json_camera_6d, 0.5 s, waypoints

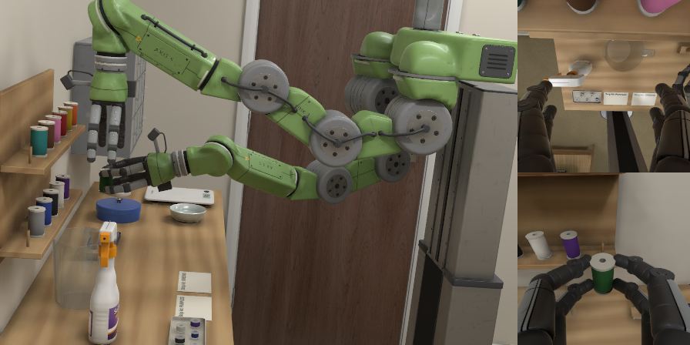R -339 14 1722, -98 21 -2, -7 -23 97, 24, tips 19 -21 146, 18 19 146, -18 18 146, -18 -21 146. L -292 -46 1465, -9 97 22, -7 -22 97, 126, tips 18 74 147, 18 -74 147, -18 -74 147, -18 74 147. Camera 645, 9 -97 -22
{"right": {"position": [-0.339, 0.014, 1.722], "rotation": [-0.197, -0.950, -0.243, -0.068, -0.234, 0.970], "gripper": 0.024, "thumb": [0.019, -0.021, 0.146], "index": [0.018, 0.019, 0.146], "middle": [-0.018, 0.018, 0.146], "ring": [-0.018, -0.021, 0.146]}, "left": {"position": [-0.292, -0.046, 1.465], "rotation": [-0.994, -0.073, -0.085, -0.067, -0.224, 0.972], "gripper": 0.126, "thumb": [0.018, 0.074, 0.147], "index": [0.018, -0.074, 0.147], "middle": [-0.018, -0.074, 0.147], "ring": [-0.018, 0.074, 0.147]}}

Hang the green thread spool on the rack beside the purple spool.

{"right": {"position": [-0.374, -0.018, 1.712], "rotation": [-0.197, -0.950, -0.243, -0.068, -0.234, 0.970], "gripper": 0.009, "thumb": [0.018, -0.013, 0.144], "index": [0.018, 0.008, 0.143], "middle": [-0.018, 0.007, 0.143], "ring": [-0.018, -0.010, 0.142]}, "left": {"position": [-0.292, -0.046, 1.465], "rotation": [-0.994, -0.074, -0.086, -0.068, -0.223, 0.972], "gripper": 0.126, "thumb": [0.018, 0.074, 0.147], "index": [0.018, -0.074, 0.147], "middle": [-0.018, -0.074, 0.147], "ring": [-0.018, 0.074, 0.147]}}
